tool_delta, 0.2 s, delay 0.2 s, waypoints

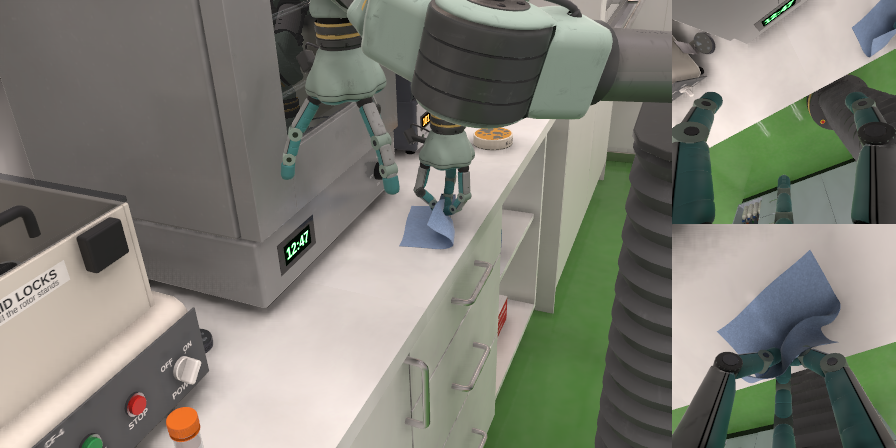R 149 538 1040, -4 100 -1, 99 4 15, 1, tips 0 -11 143, 6 2 141, -7 3 142. L -7 319 761, 0 100 0, 47 0 88, 142, tips 0 82 147, 71 -41 147, -71 -41 147. Camera 582, -4 47 88, 100 9 0

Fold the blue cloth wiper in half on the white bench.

R502497500496501539506t500517490i481490486m520489485 L500500500500500500500
